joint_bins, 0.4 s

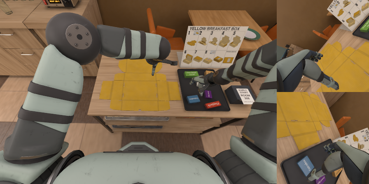R joints 132 19 -17 109 -14 2 -42, 477 -346 885, -17 -14 -98, 94 28 -20, 81, tips 13 -10 103, 18 89 104, 3 89 105, -11 90 102. L joints 124 -14 54 81 55 -3 6, 548 -77 1001, 0 0 -100, -100 0 0, 81, tips 13 10 103, 18 -89 104, 3 -89 105, -11 -90 102. Torso joints 750. Base. Head 0 60. Camera 122 -2 1466, 50 0 -87, 0 -100 0

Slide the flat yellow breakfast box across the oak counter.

91 145 208 92 190 134 130 255 128 128 128 128 128 128 128 128 128 128 128 128 128 128 128 128 128 129 128 255 128 128 128 128 128 128 128 128 128 128 128 128 129 128 128 128 128 128
